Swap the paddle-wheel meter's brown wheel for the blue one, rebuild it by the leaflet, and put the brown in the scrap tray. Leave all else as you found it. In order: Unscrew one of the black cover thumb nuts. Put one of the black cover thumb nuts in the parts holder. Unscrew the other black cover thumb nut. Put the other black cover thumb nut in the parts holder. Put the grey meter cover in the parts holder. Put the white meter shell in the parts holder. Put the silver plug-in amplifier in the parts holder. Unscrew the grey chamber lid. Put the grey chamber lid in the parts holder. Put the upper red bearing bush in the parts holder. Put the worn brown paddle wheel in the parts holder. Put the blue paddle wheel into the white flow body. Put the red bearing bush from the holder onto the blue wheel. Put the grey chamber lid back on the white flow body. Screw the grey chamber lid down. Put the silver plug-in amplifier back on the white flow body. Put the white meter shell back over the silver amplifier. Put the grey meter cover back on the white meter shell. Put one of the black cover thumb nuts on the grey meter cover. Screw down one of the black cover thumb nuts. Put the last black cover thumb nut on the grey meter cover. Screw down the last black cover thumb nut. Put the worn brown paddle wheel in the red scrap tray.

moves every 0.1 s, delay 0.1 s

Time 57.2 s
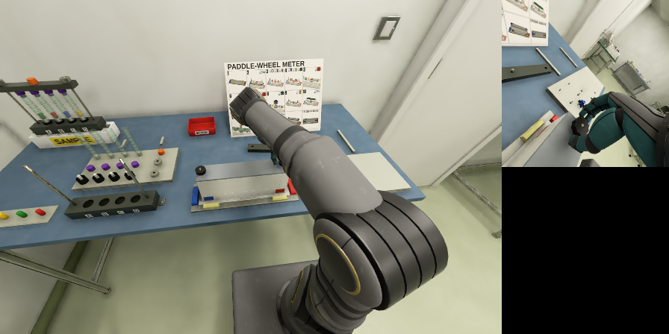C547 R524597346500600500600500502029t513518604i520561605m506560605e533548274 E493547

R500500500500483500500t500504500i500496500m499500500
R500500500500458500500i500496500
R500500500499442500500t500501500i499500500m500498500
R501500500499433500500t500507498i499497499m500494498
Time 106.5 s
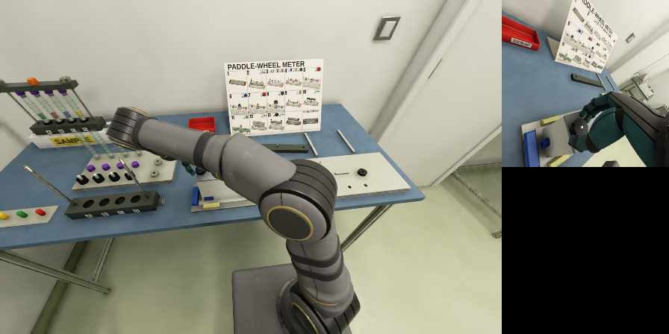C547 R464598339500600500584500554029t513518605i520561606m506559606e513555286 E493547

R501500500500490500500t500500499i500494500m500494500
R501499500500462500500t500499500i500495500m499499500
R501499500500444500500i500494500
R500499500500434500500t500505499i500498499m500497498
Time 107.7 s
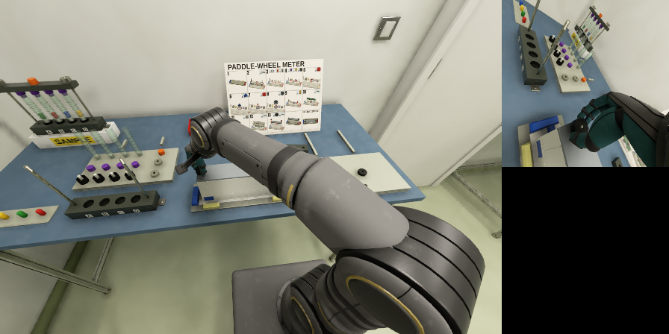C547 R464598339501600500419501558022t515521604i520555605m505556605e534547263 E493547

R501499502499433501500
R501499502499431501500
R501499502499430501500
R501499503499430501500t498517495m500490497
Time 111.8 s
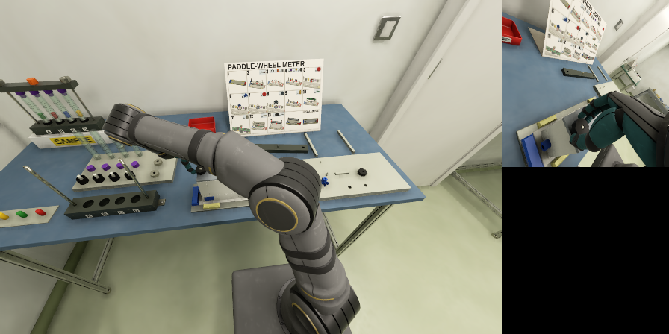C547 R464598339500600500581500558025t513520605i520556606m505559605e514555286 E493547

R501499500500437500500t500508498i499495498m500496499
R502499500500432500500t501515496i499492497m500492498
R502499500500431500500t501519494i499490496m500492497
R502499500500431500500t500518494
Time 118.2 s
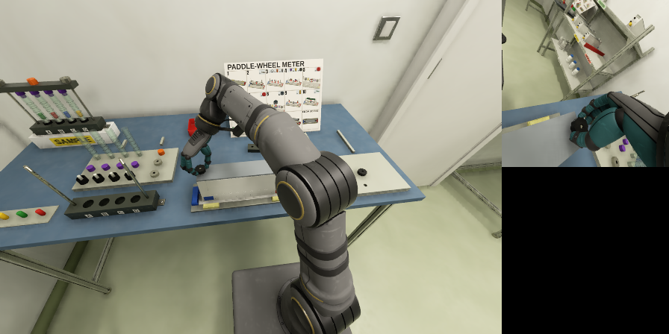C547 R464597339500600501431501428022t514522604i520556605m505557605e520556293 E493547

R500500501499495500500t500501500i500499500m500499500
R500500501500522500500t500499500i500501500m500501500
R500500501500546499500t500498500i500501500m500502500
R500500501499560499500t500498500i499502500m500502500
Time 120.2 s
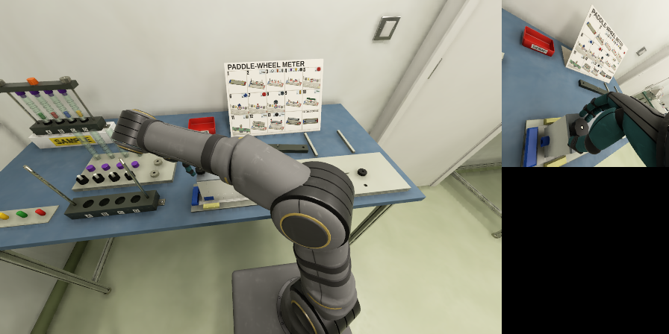C547 R464597339499600500581501559030t513518605i520560606m505560605e516553285 E493547

R502500500500517499500t500505500i500494500m500495500
R501500500500490499500t500504500i500494500m500495500
R501499500500462500500t500504500i500496500m501500500
R501499500500444500500t500504499i500497499m500498499
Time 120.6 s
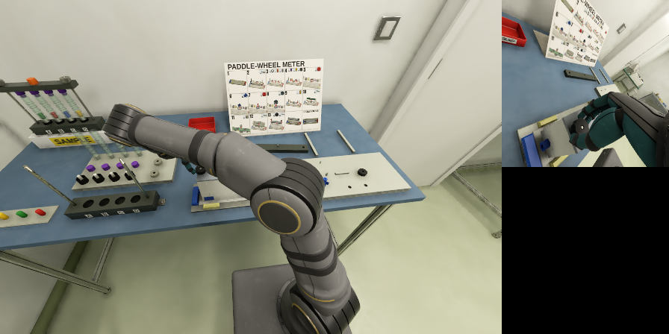C547 R464597339500600500578500563025t513520605i520556606m505558606e515554285 E493547

R501499500500434500500t500512497i499494498m500495498
R502500500500431500500t500518494i499491497m500491496
R502499500500430500500t500519494m500491497
R502499500500431500500t500519494i499490497m500490497
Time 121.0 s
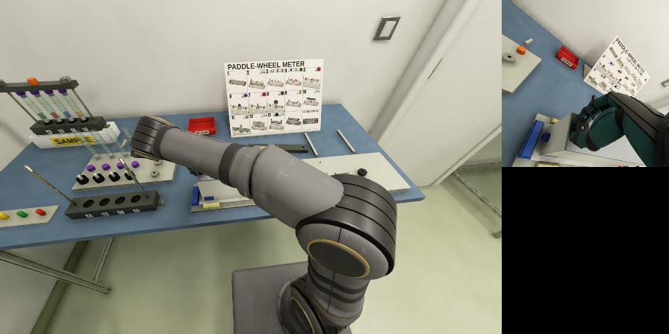C547 R463598339500600499500501600021t515522604i520555605m505557605e528548269 E493547

R502499501500433501500t499518494
R502499502500435501500
R502499503500436501500
R502499503501437501500
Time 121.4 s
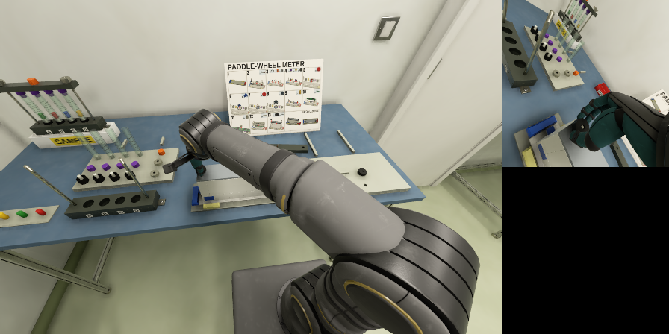C547 R464597339501600499431501572021t515522604i521554605m505557605e534547262 E493547

R502499503500435501500
R502499503500433501500
R501499504499431501500
R501499504499430501500
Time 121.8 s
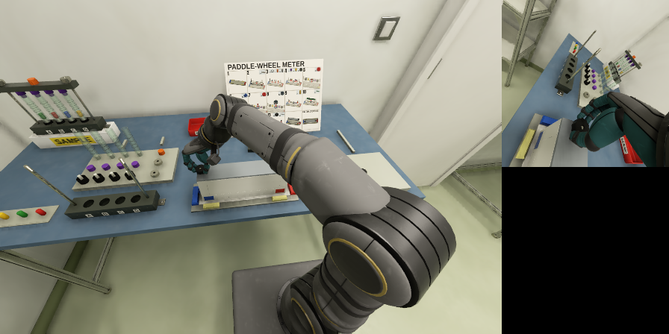C547 R464597339501600500401501513021t515522604i521554605m505557605e531548272 E493547

R500499503499430501500
R500500502499430501500t497518495i498492498
R500500502499437501500
R500500502499448501500
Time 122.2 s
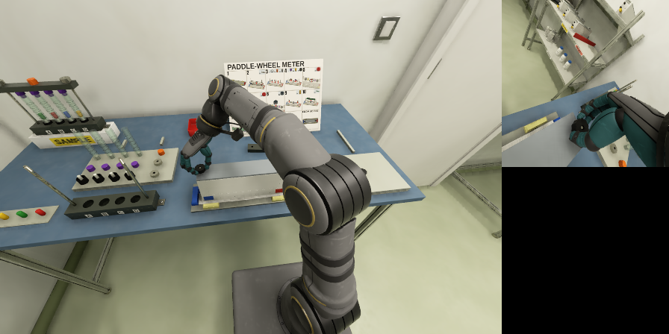C547 R464597339500600501422501437021t515521604i520554605m505557605e522554290 E493547

R500501502499465500500
hold
hold
R499500501
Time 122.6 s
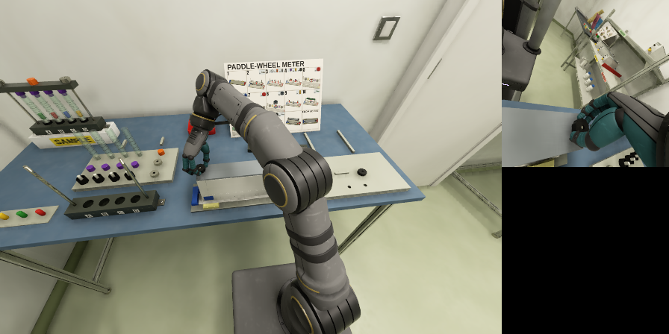C547 R464597339500600500445500417021t514522604i520554605m505557605e518559297 E493547

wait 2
R499499501
R499496501
R499494501
R499492501
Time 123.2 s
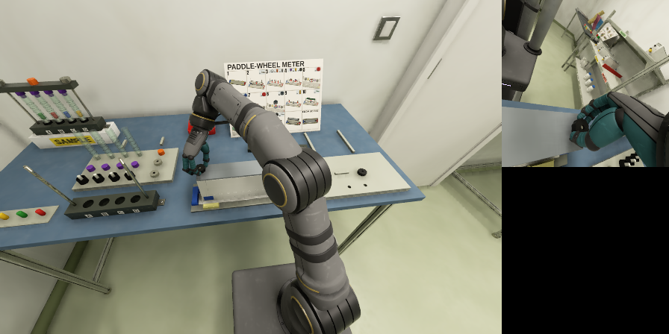C547 R464597339500600500445500417021t514522604i520554605m505557606e517559297 E493547

R499492501
R499492501
R499492501
R499493501
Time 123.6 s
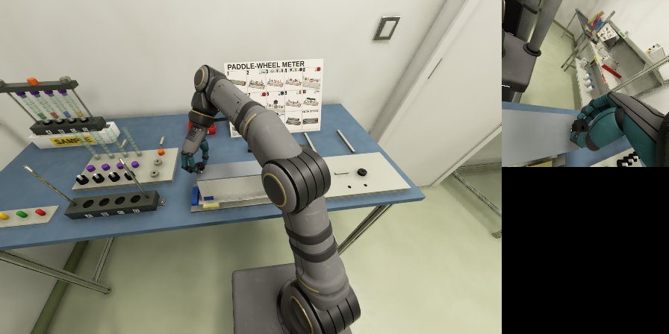C547 R464594339500600500445500417021t514522604i520554605m505557606e517559298 E493547

R500496501
hold
hold
R505497501500503500500
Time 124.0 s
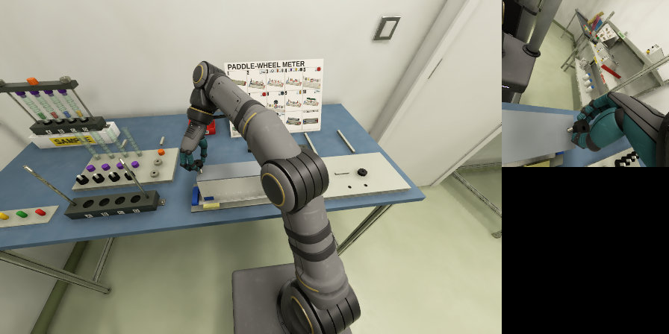C547 R464593339500600500445500417021t511522604i520554605m505558606e517560298 E493547

R510494501500506500500
R517491502500511500500
R525490503500515501500t502518494m500489495
R539492506500519500500
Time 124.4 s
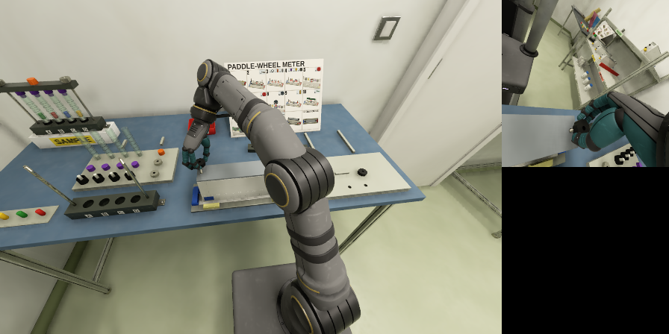C547 R467591339500600500438500421021t511522604i520554605m505558606e521557295 E493547

R553495508500521500500
R562498509500522500500
R566499510500522500500t503518495
R566499510500522500500
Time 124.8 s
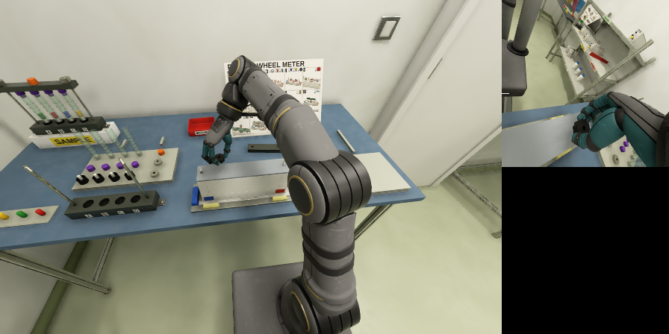C547 R484590342500600500421500439021t511522604i520554605m506558605e529551286 E493547

R566500510500522499500
R566500509500522500500
R566500509499523499500
R566499509499523500500t503518495m499489496
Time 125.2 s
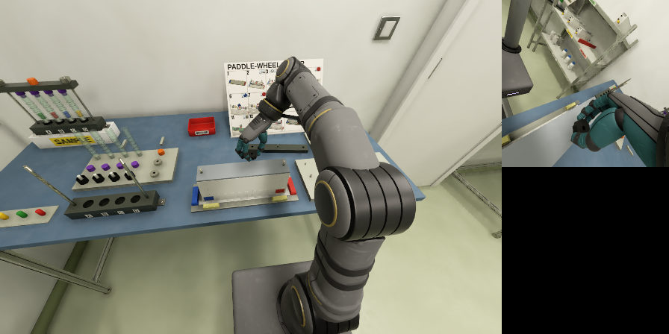C547 R507590345500600500408500462021t512522604i520554605m506558605e534549280 E493547

R565500510500522499500
R565501510500522500500
R565503510500522499500
R565506510500521500500
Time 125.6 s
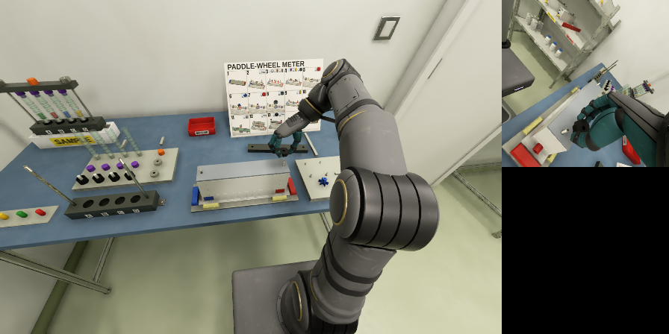C547 R529590348499600500401500488021t513522604i520554605m505558605e538549279 E493547

R565510510500520499500
R564513510500519499500
R563514510500519499500
R563514510500519500500e512508521
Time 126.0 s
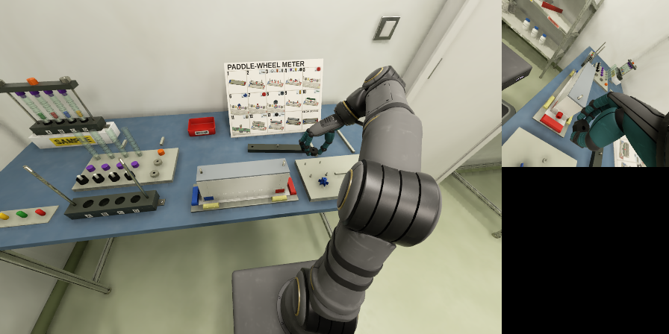C547 R551593351500600500401500512021t513522604i520554605m505558605e542550283 E493547

R564514511500519500500
R564515511500519499500
R563515511500519499500
R563515510500520499500
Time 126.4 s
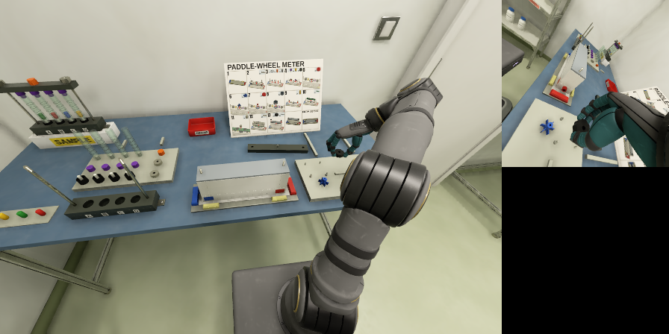C547 R573598355500600500406500534021t513522604i520554605m505558605e548555292 E493547

R563515510500520500500
R564515510500520500500
R562516510501519499500
R557521509501520499500
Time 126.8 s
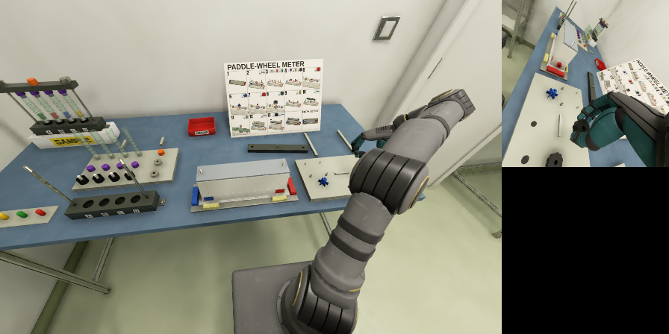C547 R597604358499600499418500557021t513522604i520554605m505558605e559563299 E493547

R549527508501521499500
R532534506500520500500
R516536504500518500500
R504533502500512499500
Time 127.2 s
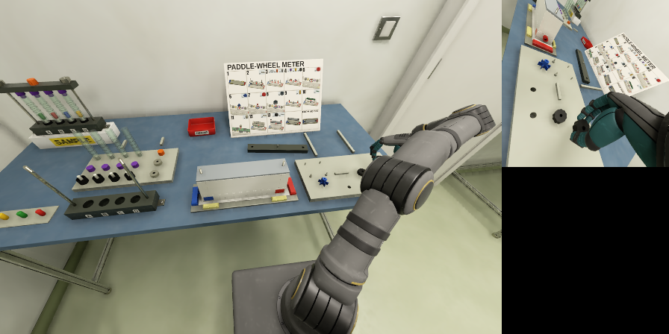C547 R610615360499600500433500575021t514522604i520554605m505558605e564567301 E493547

R500527501
R500520500500502499500
R499514500
R499508500
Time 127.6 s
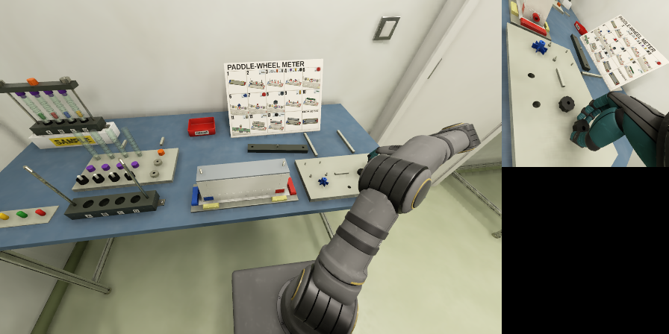C547 R611622360500600500438500578021t514522604i520554605m505558605e563567301 E493547

R499504501
R500502501
hold
hold
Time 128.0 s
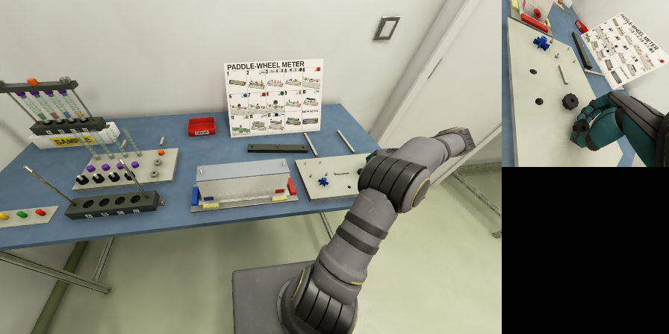C547 R611624360500600500438500578021t514522604i520554605m505558605e563567302 E493547

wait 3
R499500500
hold
hold
R499500500
